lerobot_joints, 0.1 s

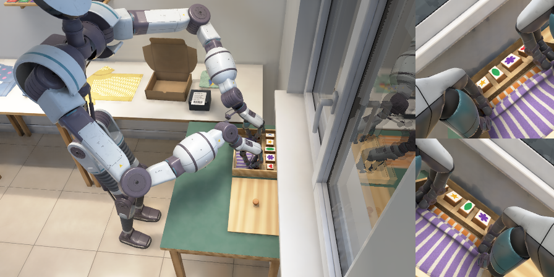R joints 51 20 -61 86 19 -67 47, 734 26 46, 1 -2 -100, 98 18 0, 3, tips 21 46 153, 30 70 155, 5 70 154. L joints 88 43 -117 94 32 -45 85, 721 208 45, 1 2 -100, -100 3 0, 2, tips 21 -45 152, 31 -66 153, 6 -69 154. Torso joints 563. Camera 837 -1026 1270, -20 68 -71, 97 23 -5
{"right_j1.pos": 50.6, "right_j2.pos": 20.2, "right_j3.pos": -60.7, "right_j4.pos": 85.9, "right_j5.pos": 18.6, "right_j6.pos": -66.9, "right_j7.pos": 46.6, "right_grip.pos": 3, "right_thumb_x.pos": 20.7, "right_thumb_y.pos": 46.0, "right_thumb_z.pos": 152.7, "right_index_x.pos": 30.1, "right_index_y.pos": 69.5, "right_index_z.pos": 154.6, "right_middle_x.pos": 4.5, "right_middle_y.pos": 69.8, "right_middle_z.pos": 153.5, "left_j1.pos": 87.8, "left_j2.pos": 43.0, "left_j3.pos": -116.7, "left_j4.pos": 94.0, "left_j5.pos": 32.3, "left_j6.pos": -44.7, "left_j7.pos": 84.5, "left_grip.pos": 2, "left_thumb_x.pos": 21.3, "left_thumb_y.pos": -45.2, "left_thumb_z.pos": 151.5, "left_index_x.pos": 31.3, "left_index_y.pos": -65.9, "left_index_z.pos": 153.4, "left_middle_x.pos": 5.7, "left_middle_y.pos": -69.0, "left_middle_z.pos": 153.6, "t1.pos": 562.8}

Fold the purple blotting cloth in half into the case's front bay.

{"right_j1.pos": 50.7, "right_j2.pos": 20.1, "right_j3.pos": -60.6, "right_j4.pos": 85.4, "right_j5.pos": 19.1, "right_j6.pos": -66.2, "right_j7.pos": 46.2, "right_grip.pos": 21, "right_thumb_x.pos": 21.8, "right_thumb_y.pos": 36.2, "right_thumb_z.pos": 152.8, "right_index_x.pos": 30.1, "right_index_y.pos": 80.3, "right_index_z.pos": 154.1, "right_middle_x.pos": 6.2, "right_middle_y.pos": 80.9, "right_middle_z.pos": 154.4, "left_j1.pos": 87.8, "left_j2.pos": 42.8, "left_j3.pos": -116.7, "left_j4.pos": 93.7, "left_j5.pos": 32.5, "left_j6.pos": -44.5, "left_j7.pos": 84.4, "left_grip.pos": 18, "left_thumb_x.pos": 21.5, "left_thumb_y.pos": -36.6, "left_thumb_z.pos": 153.5, "left_index_x.pos": 31.1, "left_index_y.pos": -77.7, "left_index_z.pos": 154.7, "left_middle_x.pos": 6.0, "left_middle_y.pos": -78.6, "left_middle_z.pos": 154.6, "t1.pos": 562.8}
